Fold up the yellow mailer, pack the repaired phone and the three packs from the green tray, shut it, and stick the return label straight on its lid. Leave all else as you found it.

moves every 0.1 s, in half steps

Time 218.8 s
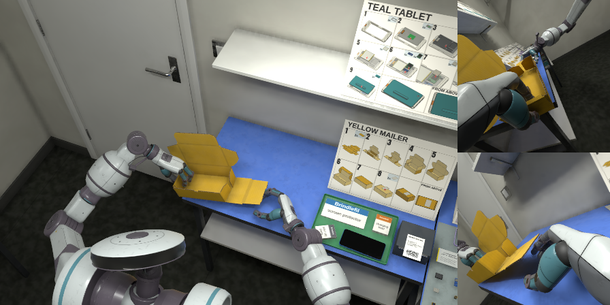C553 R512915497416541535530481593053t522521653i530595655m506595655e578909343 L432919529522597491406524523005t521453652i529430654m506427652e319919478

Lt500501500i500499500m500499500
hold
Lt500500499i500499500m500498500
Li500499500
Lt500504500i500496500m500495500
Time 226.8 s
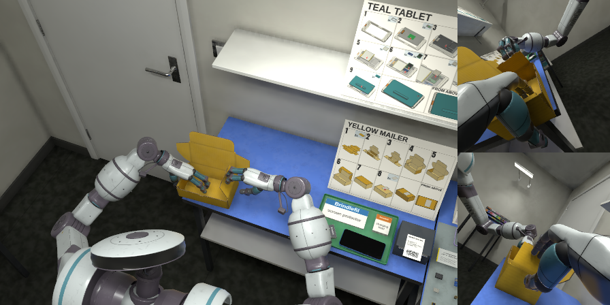C553 R489899509437573527433431528053t522521653i529594654m506595655e562926392 L442924525524597494407525527100t521502653i530382655m506381655e325924478

R481504507498500496500
R481506507498500496500
R482506508498500496500
R481506510
R481506510498500496500
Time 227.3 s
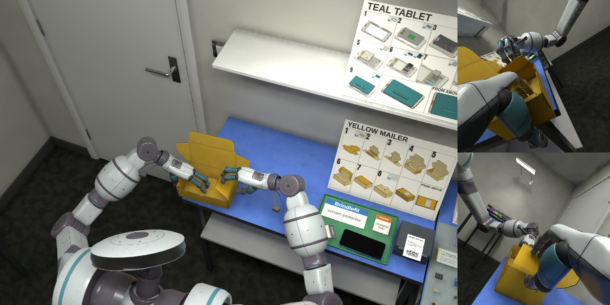C553 R485901511439575526431434528053t522521653i530594654m506595655e561925395 L442924525524597494407525527100t521502653i530382655m506382655e325923478

R485508508495500493500i500503501
R488508508495500490500
R489510506496500489500
R489510506496500489500
R493506505497500492500
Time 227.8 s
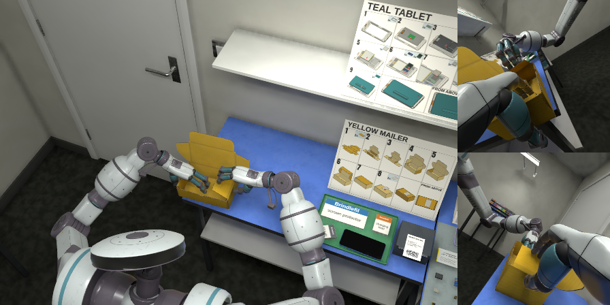C553 R482902512445580523426441530054t522521653i530597655m506595655e562922398 L442924525524597494407525527100t521502653i530382655m506381655e325923478

hold
Ri500499500 Lm500503500
hold
hold
R496506502497500495500i500499499m499501499
R492508503495500488500i500498499
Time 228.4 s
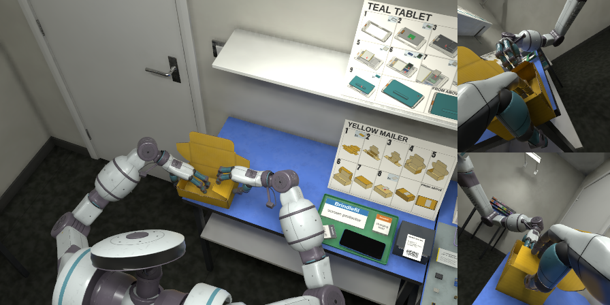C553 R481903512447582521424443531054t522521653i530596655m506595654e562921399 L442924525524597494407525527100t521502653i530382655m506382654e325923478

R490508505493500483500 Lm500503501
R492508503493500483500
R493512502493500483500m500500501 Lm500503502
R495514503495500485500
R495512503493500486500t500500501m501499501
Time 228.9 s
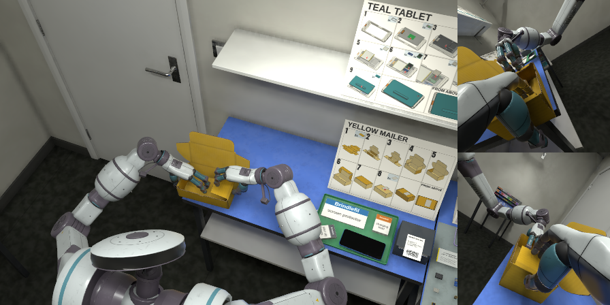C553 R480906512459590517417456534054t522521653i530595654m505596655e564916404 L442924525524597494407525527100t521502653i530382655m506382655e325923478

R495512503493500486500
R495512503493500486500
R496512505495500485500
R497514503495500485500
R497516503493500486500
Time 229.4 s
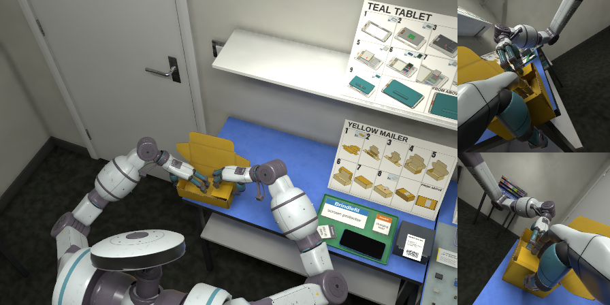C553 R479908513471595513412468536054t521520654i530595654m506595655e565912408 L442924525524597494407525527100t521502653i530382655m506381655e325923478

R500514503493500486500e505480515
R500514503493500486500
R502512501493500486500t500500499
R502512501493500486500
Rm500500499
